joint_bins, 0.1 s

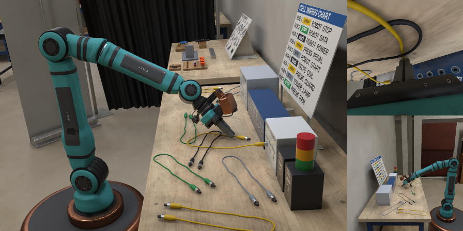R joints 4 -7 124 -31 22 41, 693 -88 18, 67 -24 -70, 34 94 0, 3. Base. Camera 674 -1350 608, -14 92 -37, 99 12 -8

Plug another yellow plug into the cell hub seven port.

128 128 128 128 128 128 0 128 128 128
